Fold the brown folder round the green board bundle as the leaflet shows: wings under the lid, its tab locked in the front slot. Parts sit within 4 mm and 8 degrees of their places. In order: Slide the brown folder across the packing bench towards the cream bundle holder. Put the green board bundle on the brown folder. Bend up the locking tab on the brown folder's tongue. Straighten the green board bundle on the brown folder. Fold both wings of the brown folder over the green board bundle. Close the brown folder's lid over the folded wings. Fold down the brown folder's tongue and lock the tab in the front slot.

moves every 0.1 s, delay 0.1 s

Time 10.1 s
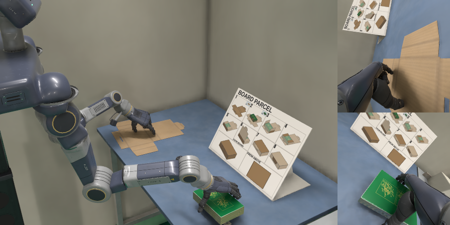C527 R538720520505600505584493553096t515478618i521615619m504615620r488615617l473609599e440688505 L464730659512590541404500527054t513500624i514407625m506456574r490460566l479461560e388690586

Rm500495503r500494503 L495502469499498501500t503499500
Rt500502501i500495503m500495503r500495503 L495502467499498501500i502500500
R499498500t500504502i500498501m500495503r500496502l499502499 L495502468t504499500
Rt500505503i500499500m500495502r500495501 L494502468500498500500
Rt500505503m500495501r500495500 L494502467t504500501
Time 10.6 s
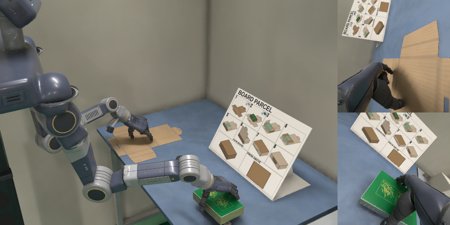C527 R538720520505600505584493553096t515483621i521610622m504607625r488606622l472605602e440688505 L461730643510590542403500523054t514500624i515406625m506456574r490460566l479461560e374692579

R499498499t500506502m500495500r500496500 L494502467499498501500i502501500
Rt500502500m500495500r499500500 L495502468499498501500
R500498500t500508502i500496501m500498500r500498501l500499501 L495503468499498500500
Rt500520505i500490503m500495501r500496501 L495503469499498500500t504499500i501501501
Rt500532505i500485504m500491501l500498501 L495502475
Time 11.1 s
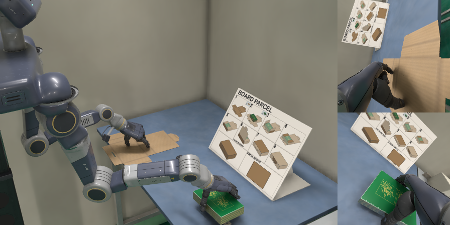C527 R538720520505600505584493553096t515488623i521608622m504604625r488604622l472605602e440688505 L458729626509590542402500519054t514500625i515407625m506456574r490460566l479461560e360692577

Rt500533504i500486504m500489501r500495501 L496502483
Rt500531504l500501500 L498503491
Ri500485504r500493501 Lt504499500
Ri500484504m500487501
Rt498529503l500498501
